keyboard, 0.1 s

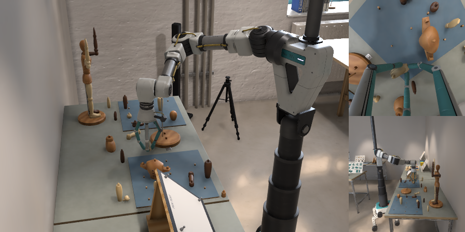R -122 964 1515, -1 100 -1, -86 -2 -52, 19, tips 0 -20 198, 9 5 197, -15 9 199. Base. Camera 1050, 0 47 88, 100 0 0

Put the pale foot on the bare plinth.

> d12 f1 w13 q8 x15
